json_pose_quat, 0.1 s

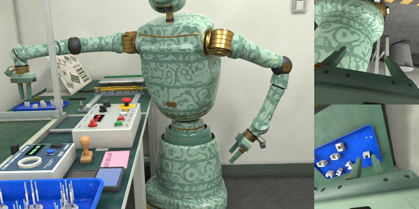R 521 -609 813, 0 0 -100, 37 -93 0, 28. L 28 258 485, 23 -59 -78, 93 37 -1, 110. Base. Camera 1510 812 1165, -81 -53 -25, -54 84 -4
{"right": {"position": [0.521, -0.609, 0.813], "rotation": [0.002, 0.982, 0.191, -0.002], "gripper": 0.028}, "left": {"position": [0.028, 0.258, 0.485], "rotation": [0.275, 0.528, 0.781, -0.191], "gripper": 0.110}, "base": [0.000, 0.000, 0.000]}

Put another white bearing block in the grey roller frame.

{"right": {"position": [0.521, -0.609, 0.800], "rotation": [0.001, 0.980, 0.198, -0.001]}}
